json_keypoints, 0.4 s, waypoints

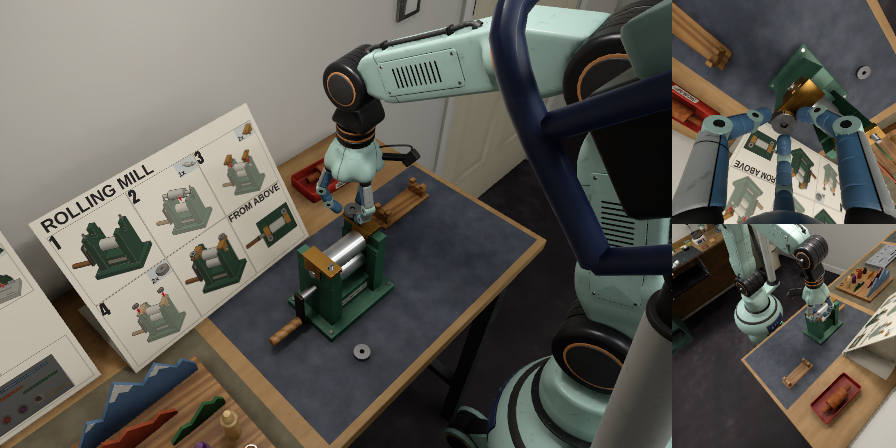R 402 -20 180, 1 0 -100, -4 100 0, 34, tips 0 -25 147, 22 13 147, -22 12 146. Base. Camera 47 519 820, 40 -56 -73, -81 -59 0
{"arm": {"points": [401.7, -19.9, 300.0, 403.4, -46.4, 179.9, 401.4, 7.4, 180.1], "thumb": [0.0, -24.9, 146.6], "index": [21.6, 12.7, 146.6], "middle": [-21.5, 12.3, 146.2]}, "base": [0.0, 0.0, 0.000]}

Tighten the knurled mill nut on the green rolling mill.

{"arm": {"points": [401.6, -19.8, 299.9, 398.8, -35.3, 179.8, 406.0, -3.9, 179.9], "thumb": [0.0, -21.8, 145.9], "index": [18.5, 11.0, 147.0], "middle": [-15.7, 9.4, 146.3]}, "base": [-0.2, -0.1, 0.000]}
